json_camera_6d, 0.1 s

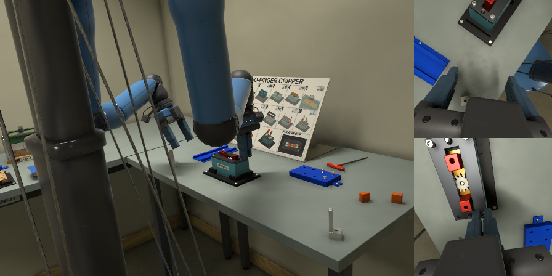R 121 48 1105, 10 96 27, 80 -24 55, 7. L -86 10 1222, 47 88 2, -49 28 -83, 80. Base. Camera 1238, -10 -96 -27
{"right": {"position": [0.121, 0.048, 1.105], "rotation": [-0.594, -0.157, 0.789, 0.798, -0.239, 0.553], "gripper": 0.007}, "left": {"position": [-0.086, 0.010, 1.222], "rotation": [0.735, -0.380, -0.562, -0.486, 0.283, -0.827], "gripper": 0.080}, "base": [0.000, 0.000, 0.000]}

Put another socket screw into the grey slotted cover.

{"right": {"position": [0.120, 0.051, 1.105], "rotation": [-0.594, -0.156, 0.789, 0.798, -0.241, 0.553], "gripper": 0.000}, "left": {"position": [-0.086, 0.010, 1.222], "rotation": [0.735, -0.380, -0.562, -0.486, 0.283, -0.827], "gripper": 0.080}, "base": [0.000, 0.000, 0.001]}
